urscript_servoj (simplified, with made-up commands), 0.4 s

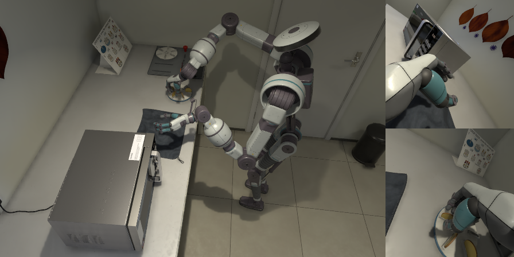R joints 116 15 -115 95 61 -72 105, 749 72 57, 0 0 -100, 96 -27 0, 30, tips 21 32 154, 33 83 155, 9 83 155. L joints 22 12 16 131 -19 -69 101, 648 481 190, 97 0 -26, 0 -100 0, 56, tips 21 -20 153, 34 -96 154, 9 -96 154. Torso joints 537. Base. Camera 40 1543 1439, 24 -64 -73, -93 -37 2
right: servoj([2.0252, 0.2649, -2.0148, 1.6631, 1.0679, -1.2640, 1.8302])
right: rq_move(190)
right: set_thumb([0.021, 0.032, 0.154])
right: set_index([0.033, 0.083, 0.155])
right: set_middle([0.009, 0.083, 0.155])
left: servoj([0.3811, 0.2130, 0.2845, 2.2895, -0.3229, -1.2041, 1.7695])
left: rq_move(135)
left: set_thumb([0.021, -0.020, 0.153])
left: set_index([0.034, -0.096, 0.154])
left: set_middle([0.009, -0.096, 0.154])
set_torso([0.537])
set_base([0.000, 0.000, 0.0000])

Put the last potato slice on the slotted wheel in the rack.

right: servoj([2.1132, 0.3132, -1.9819, 1.6905, 1.1580, -1.2801, 1.7491])
right: rq_move(189)
right: set_index([0.033, 0.082, 0.155])
right: set_middle([0.009, 0.082, 0.155])
left: servoj([0.3809, 0.2117, 0.2820, 2.2890, -0.3262, -1.2040, 1.7695])
left: set_thumb([0.022, -0.020, 0.153])
left: set_index([0.034, -0.097, 0.154])
set_base([0.000, 0.000, 0.0002])
